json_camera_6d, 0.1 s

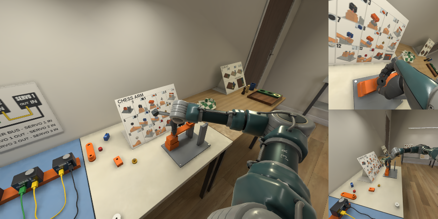R 55 115 678, 0 84 54, 11 -54 84, 22, tips 15 28 124, 24 66 125, 7 65 124, -10 42 56, -22 42 51. Base. Head -44 33. Camera 1372, 0 -84 -54
{"arm": {"position": [0.055, 0.115, 0.678], "rotation": [-0.994, -0.061, 0.086, 0.105, -0.535, 0.838], "gripper": 0.022, "thumb": [0.015, 0.028, 0.124], "index": [0.024, 0.066, 0.125], "middle": [0.007, 0.065, 0.124], "ring": [-0.010, 0.042, 0.056], "little": [-0.022, 0.042, 0.051]}, "base": [0.000, 0.000, 0.000], "head": [-0.769, 0.570]}

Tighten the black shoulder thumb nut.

{"arm": {"position": [0.054, 0.114, 0.679], "rotation": [-0.838, -0.291, 0.461, 0.545, -0.452, 0.706], "gripper": 0.007, "thumb": [0.017, 0.041, 0.121], "index": [0.022, 0.056, 0.123], "middle": [0.006, 0.061, 0.123], "ring": [-0.010, 0.042, 0.056], "little": [-0.022, 0.042, 0.051]}, "base": [0.000, 0.000, 0.000], "head": [-0.768, 0.570]}
